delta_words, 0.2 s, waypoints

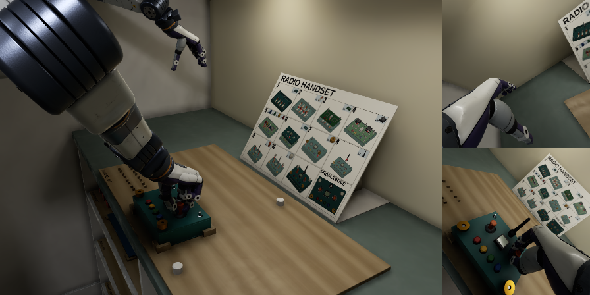R -94 444 697, 1 100 4, 64 -3 77, 0, tips 17 38 123, 23 50 124, 5 55 124, -10 43 56, -22 42 51. L -110 240 1270, 0 100 0, -82 0 -57, 96, tips 15 12 123, 21 -106 124, 4 -106 125, -13 -106 122, -28 -104 102. Base. Camera 509, 0 39 92, 100 0 0

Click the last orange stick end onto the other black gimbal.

R right 1 up 2 tipaway 0 close 1t500517493i498494497m500492497r500500500l500500500 L right 2 down 1 tipaway 0t500500500i500500500 B500500500
